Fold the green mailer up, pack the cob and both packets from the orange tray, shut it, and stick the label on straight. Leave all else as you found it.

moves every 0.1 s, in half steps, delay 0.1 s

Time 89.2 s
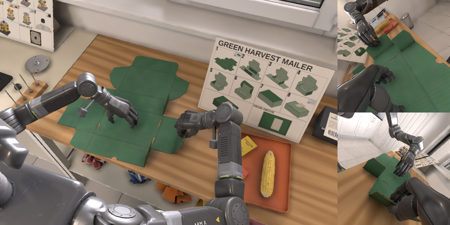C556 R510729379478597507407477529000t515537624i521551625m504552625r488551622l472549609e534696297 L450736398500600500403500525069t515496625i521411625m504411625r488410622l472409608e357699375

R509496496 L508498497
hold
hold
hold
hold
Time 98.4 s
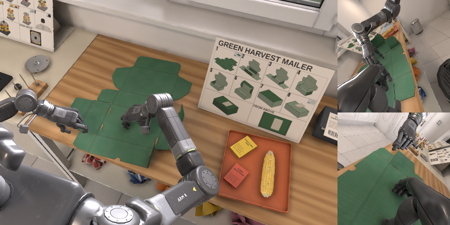C556 R463740393499600501405499531070t515503624i521587625m504589625r488590622l473592608e518700319 L405734387516599499402516511031t515485611i515421611m506457574r490460566l478461559e309691353

Rt501503500i500507500 Lt500500498i500499498
Rt501503501 Lt500499500i500501500
Rt501504501 Lt500496499i500504499m500500499r500500498l500500499
Ri500499500m500502502 Lt500500499i500500499m501500500r501500500l500499500
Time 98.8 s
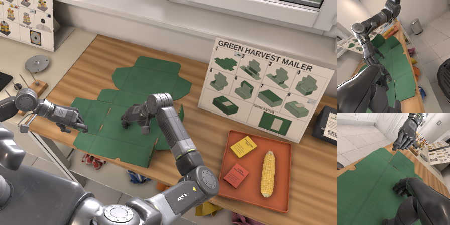C556 R463740394499600501405499531074t515502624i521593625m505588625r488590622l473592608e518700319 L406734387516599499402516511032t515486610i515421610m506457574r490460566l479461560e310691353

Rt501505501i500497501 L502502503t500498500i500501499r501500500l500500499
Rt501506501i500496501 L504522502499500496500t500497500i500503499m500500497r500499498l500500498
Ri500497500m499503502 L506546501498500489500t501494499i501506498r500500497l501500497
Rt500505500i500498500m499501501 L506548501499500488500i501505499m500500497r500500497
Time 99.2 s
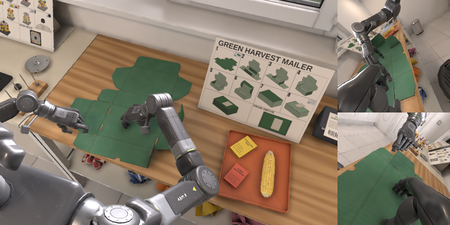C556 R463740394499600501405499531073t515502625i521592626m505588625r488590622l473592608e518700319 L406737387518598498402518511027t515483610i516424609m506457572r490459564l479461558e310692352

Rt500510500i500496500m500499500 L506534501500500493500t501503498i500496499m500500503r500500502l500500502
Rt501517500i500493500m500497500 L509516499t500505498r500500502l500500502
Rt501516500 L513504498
Rt501513500i500494500m500498500 L516502499r500500501l500500501
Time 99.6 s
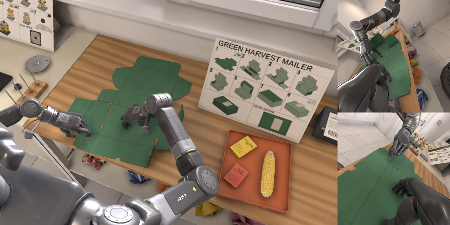C556 R463740393499600501405499531072t515502624i521591625m504588625r488590622l473592608e518700319 L407743387522597498403523511027t516482607i516423608m506457573r490460565l479461558e311695350

Rt501510500i500496500 L518502497t501501500
Rt501508501m500499501 L515502497499500498500
Rt501506501i500497501m500500501
Rt500505501i500498501 L511502498498500494500
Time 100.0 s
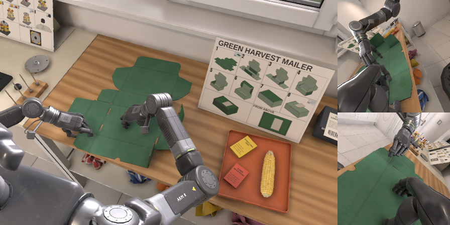C556 R463740393500600501405499531070t515503624i521589625m504587624r488590622l473592608e518700319 L409743387522597498403522511032t515486607i516421608m506457574r490460566l479461559e312696350

Rt500504500 L509500499499500491500
Ri500499500 L509498499499498491500t501498499
L509498499498498489500t501497499
Rm500501500 L508494497498500487500
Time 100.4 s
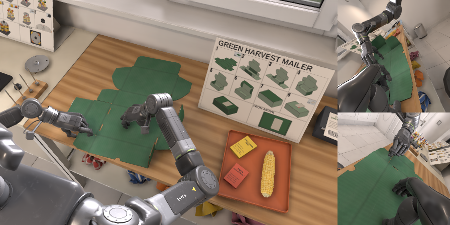C556 R463740393499600501405499531070t515503624i521589625m504587625r488590622l473592608e518700319 L409742387527596498404527510033t516487608i516421608m506457574r490460566l479461559e312696349

Rt501503500 L508492497497500485500t501496499
L508490497497500482500
Ri500500501m500502501 L508488497497500482500
L507486500497500482500t500496498
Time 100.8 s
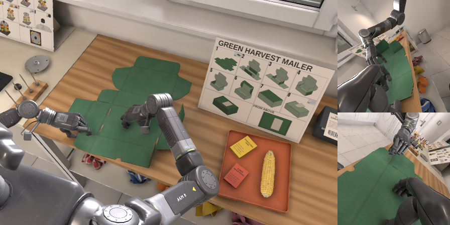C556 R463740393499600501405499531070t514502624i521588625m504587624r488590622l473592608e518700319 L409741386537593496408537510032t517486608i516421608m506457574r490460566l479461559e310697347

L507486500497500482500t500495498
L509488499498500487500t499495498
Rt501503501 L511488498498500489500
Ri500501500 L512488499499500491500e499502496
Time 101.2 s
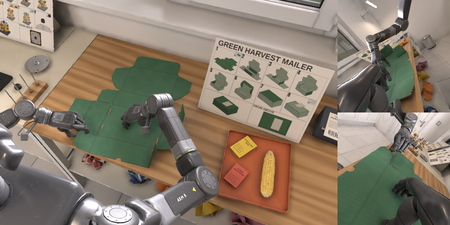C556 R463740393499600501405498531070t514503624i521588626m504587625r488590622l473592608e518700319 L409738386545589495411545510030t517485607i516421608m506457574r490460566l479461559e310698344

L513488498499500491500e501502497
L516484499t499497499
L518482498
L520482498t499498499
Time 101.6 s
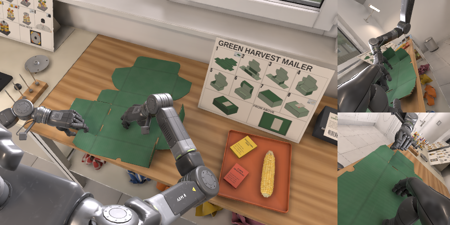C556 R463740393499600501405499531070t514502624i521588626m504587625r488590622l473592608e518700319 L410735386549587495414549510030t517484607i516421608m506457574r490460566l479461559e309698343

L522484497t498498499
L524486496
L525488495
L528490495
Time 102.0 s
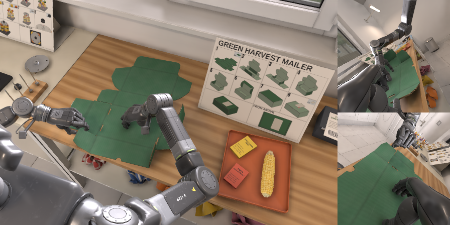C556 R463740393499600501405499531070t514502624i521588626m504587625r488590622l473592608e518700319 L411731385549587495413549509029t516483606i516421608m506457574r490460566l479461559e309697345

L530490494498500501500t499500500
L534494493499500506500
L537498494501502512500
L540500494501502516500t499502501
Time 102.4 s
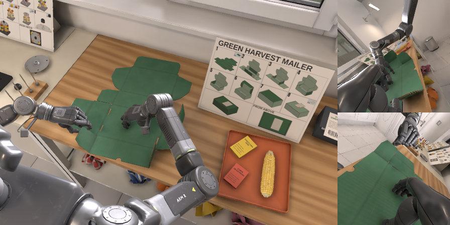C556 R463740393499600501405499531070t514503624i521588626m504587625r488590622l473592608e518700319 L416727384546589496412546509028t515482606i516421608m506457574r490460566l479461559e310696347

L543502492499502520500t499503501
L548508491500500522500t499504501
L549512490500500522500
L548518491500500517500t500505502
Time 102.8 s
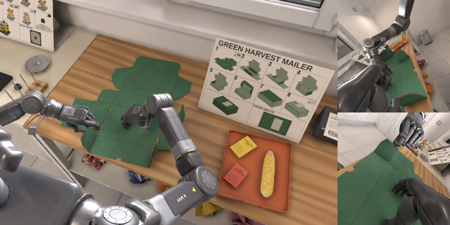C556 R463740393499600501405499531070t514503624i521588626m504588625r488590622l473592608e518700319 L423724382532595498406532510027t515481606i516421608m506457574r490460566l479461559e315695355

L546522493499500513500t500506502
Rt501503500 L545530491t499509502
L542534490t499511502
L540530492498500494500t500506501
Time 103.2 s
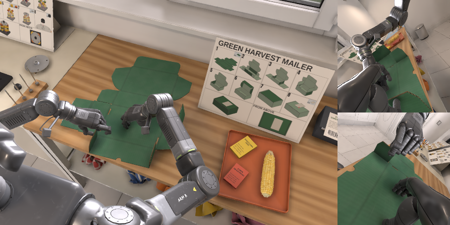C556 R463740393499600501405499531070t514503624i521589626m504588625r488590622l473592608e518700319 L432728380523597498403523510032t515486608i516421608m506457574r490460566l479461559e325699361

L536530492499500491500t500502500
L529536492500500490500
L523538494500500490500
L515536497499500491500t501499499
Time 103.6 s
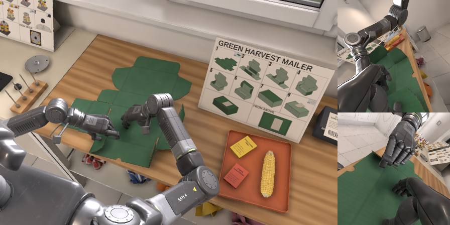C556 R463740393499600501405499531070t514503624i521589626m504588625r488590622l473592608e518700319 L439735378529596497405529510035t515489608i516421608m506457574r490460566l479461559e330704359

L507528500
L489486502500500507500t501498499
Rt501502501 L468440507502500520500t501497499
L454418517504500527500
